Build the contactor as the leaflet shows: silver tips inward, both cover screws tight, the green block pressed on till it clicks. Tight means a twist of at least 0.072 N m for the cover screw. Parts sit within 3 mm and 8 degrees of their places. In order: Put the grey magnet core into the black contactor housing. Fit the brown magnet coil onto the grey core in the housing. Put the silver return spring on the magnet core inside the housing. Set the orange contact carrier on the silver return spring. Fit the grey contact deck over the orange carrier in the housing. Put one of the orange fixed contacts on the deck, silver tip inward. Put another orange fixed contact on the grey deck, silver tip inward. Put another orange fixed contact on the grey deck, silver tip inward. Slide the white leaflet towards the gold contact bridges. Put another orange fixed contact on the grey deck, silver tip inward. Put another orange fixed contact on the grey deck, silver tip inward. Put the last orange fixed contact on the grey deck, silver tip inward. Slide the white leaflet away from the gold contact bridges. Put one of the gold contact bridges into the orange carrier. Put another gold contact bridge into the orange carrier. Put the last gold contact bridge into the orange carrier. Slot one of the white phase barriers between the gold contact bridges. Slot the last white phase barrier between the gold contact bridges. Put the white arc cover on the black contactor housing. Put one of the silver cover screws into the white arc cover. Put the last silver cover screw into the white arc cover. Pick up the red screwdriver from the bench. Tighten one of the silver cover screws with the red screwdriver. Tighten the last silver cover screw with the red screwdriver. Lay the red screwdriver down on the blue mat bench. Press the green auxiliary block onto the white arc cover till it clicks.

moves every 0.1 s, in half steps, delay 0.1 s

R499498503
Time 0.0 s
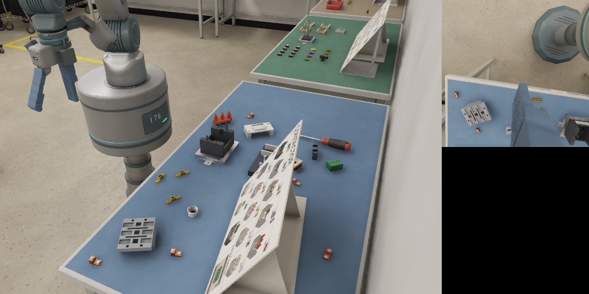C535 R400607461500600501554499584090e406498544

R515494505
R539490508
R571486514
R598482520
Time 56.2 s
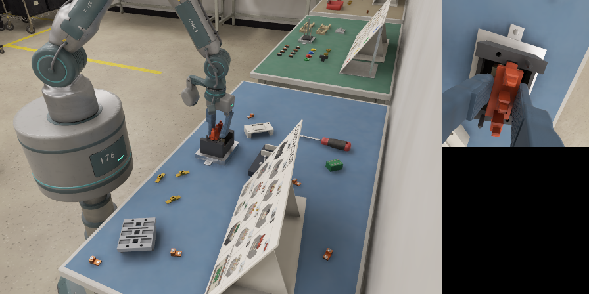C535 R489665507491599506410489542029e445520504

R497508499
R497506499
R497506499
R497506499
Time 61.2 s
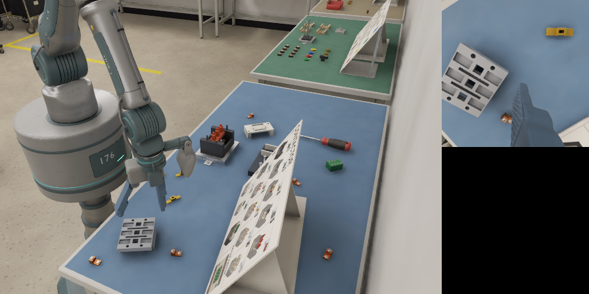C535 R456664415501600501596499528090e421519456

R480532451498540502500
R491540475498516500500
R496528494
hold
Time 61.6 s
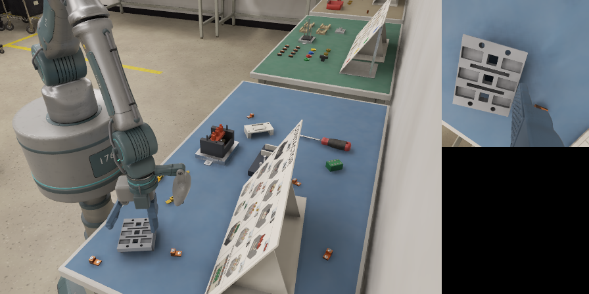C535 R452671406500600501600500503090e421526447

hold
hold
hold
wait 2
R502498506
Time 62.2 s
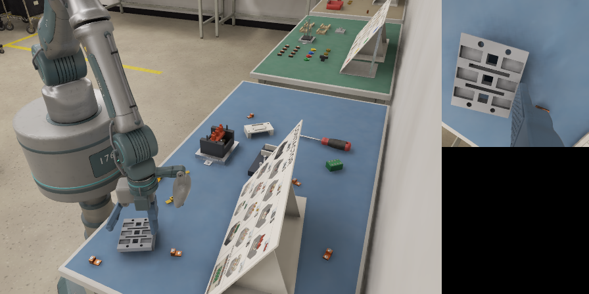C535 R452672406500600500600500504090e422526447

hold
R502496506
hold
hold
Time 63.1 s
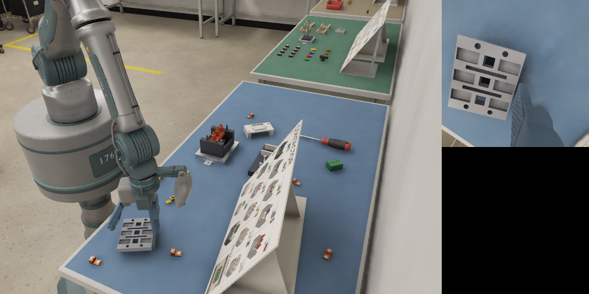C535 R453672407500600500600500504090e423527447

R500532502
R498528502
R498516502
hold
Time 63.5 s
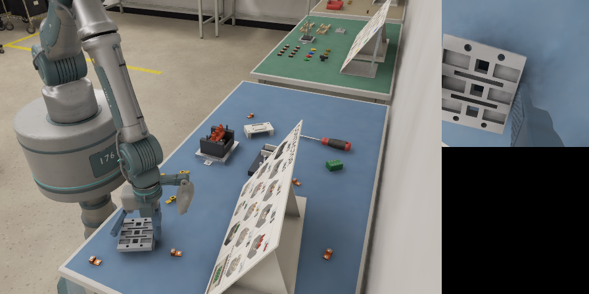C535 R453679407499600500600501504090e425531444

hold
R500496502500500498460
R500496502500500500460
R500498502500500500460
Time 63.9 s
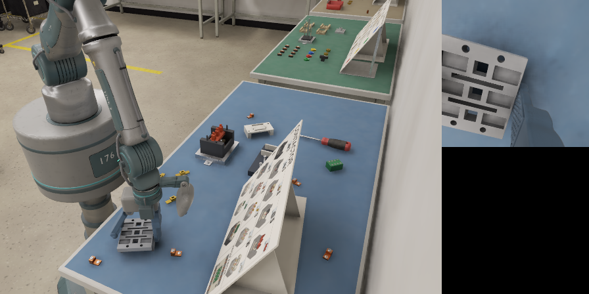C535 R453680407499600500600501504090e426532444

R500498502500500500460
R500498502500500500490
R500498502500500500490
R500498502500500498490
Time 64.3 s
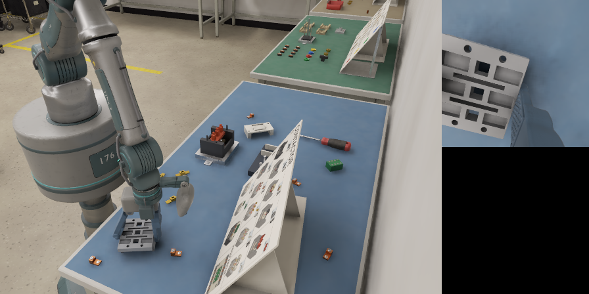C535 R453680407499600500600501504084e426532444

hold
hold
hold
hold
hold
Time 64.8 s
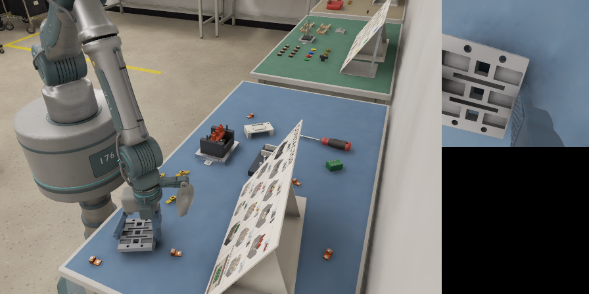C535 R453680407499600500600501504084e426532444

R500472504
R502446510500496500500
R507432534498478500500
R515442561500456500500
R524458585500440500500
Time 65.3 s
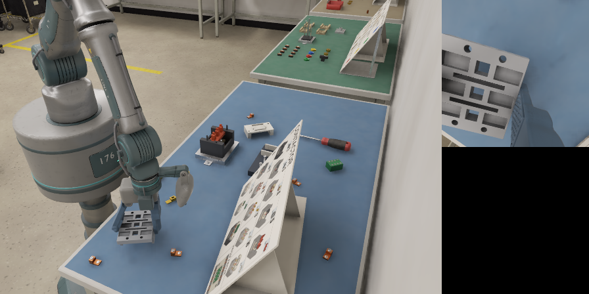C535 R454672409500600500600500509084e423526449

R529470595500432500500
R529476601500428500500
R529476601502426501500
R529476601502426501500
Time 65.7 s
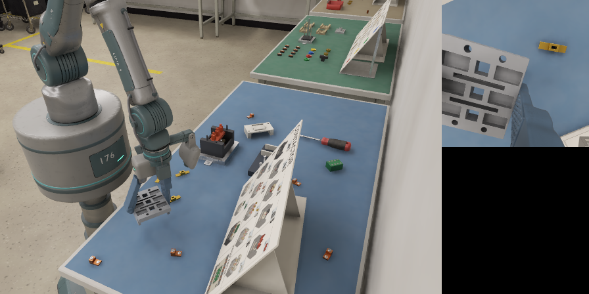C535 R459665427500600499585500553084e424518461

R528476601502428501500
R529476601501428501500
R528476601502428499500
R528476601502426499500
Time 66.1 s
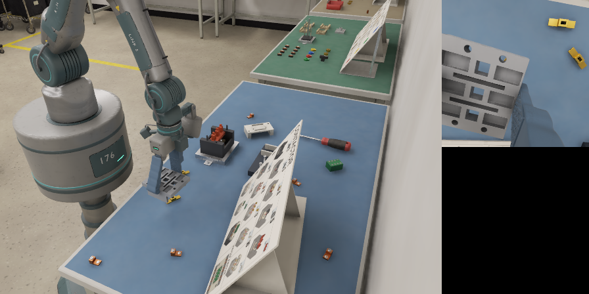C535 R465661447500600499548501588084e426513474

R528476601502428499500
R529476602502428501500
R529478601502428502500
R528478601502426500500
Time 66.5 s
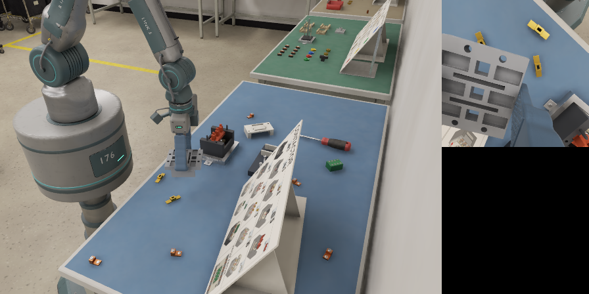C535 R470657465500600500505500600084e426510486

R528476599502426498500
R528476600502428501500
R528476600502428501500
R528476601502428501500
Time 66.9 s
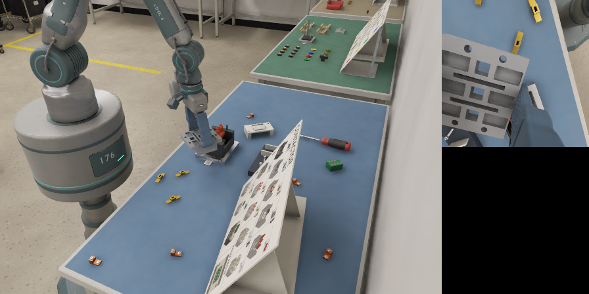C535 R477652487500600500449500586084e426508497

R527480598501430498500
R522508582501440499500
R516536561502456499500
R510554531503476501500
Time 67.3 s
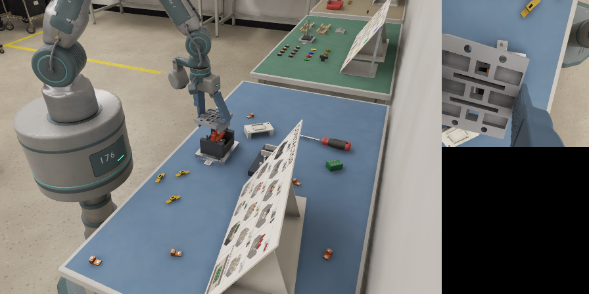C535 R482650506499600500415500552084e427508506

R503552510
R500532500
R497510499
hold
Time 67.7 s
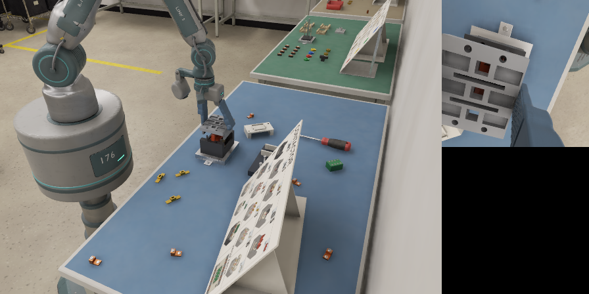C535 R484660510498600501409498542084e436513508

hold
hold
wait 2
R496498495
hold
